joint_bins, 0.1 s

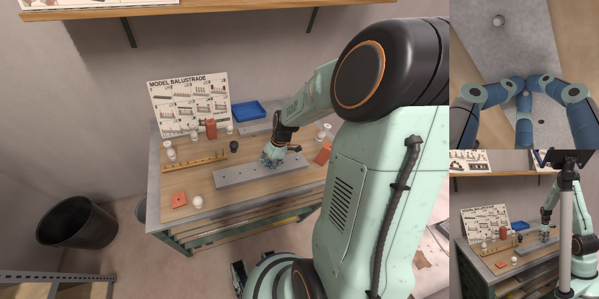R joints 15 19 118 3 36 -149, 393 -106 57, 0 0 -100, -67 74 0, 3, tips 0 -8 146, 9 6 147, -9 5 146. Torso joints 280. Base. Head -14 50. Camera 47 191 646, 62 -16 -77, -24 -97 0

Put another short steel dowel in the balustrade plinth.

128 128 128 128 128 128 0 128 126 130 131 130 130 125 129 130 128 128 128 128 128 128
